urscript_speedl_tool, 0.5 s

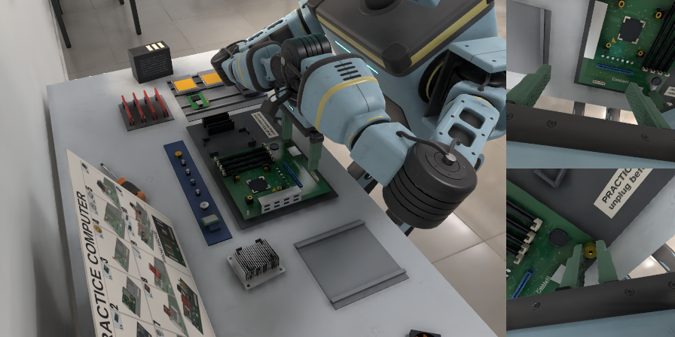R 76 688 906, -1 100 1, 29 0 96, 16. L 87 560 692, 0 100 0, -41 0 91, 102. Base. Camera 732, -1 66 75, 100 2 0

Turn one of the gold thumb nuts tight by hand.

speedl(in_tool([0.000, -0.001, 0.000, 0.00, 0.00, 0.02]), a=5) # right
rq_move(192) # right
speedl(in_tool([0.000, 0.000, 0.000, 0.00, 0.00, 0.00]), a=5) # left
rq_move(19) # left
set_base([0.000, 0.000, 0.000])
